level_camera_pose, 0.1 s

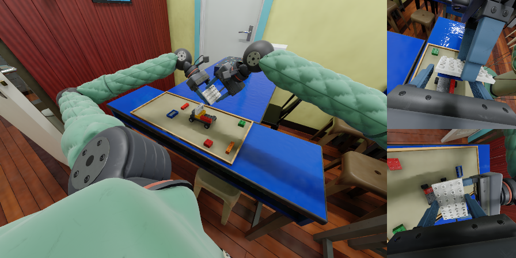R 87 269 518, -54 76 35, -64 -64 42, 63. L 82 300 543, 64 64 -43, -55 -1 -84, 82. Camera 1218, 0 68 73, 100 0 0
R522567380446576535436436542063 L521575386564564457445499416082

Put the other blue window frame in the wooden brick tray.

R522567380446576535436436542053 L522576385564564457445499416082
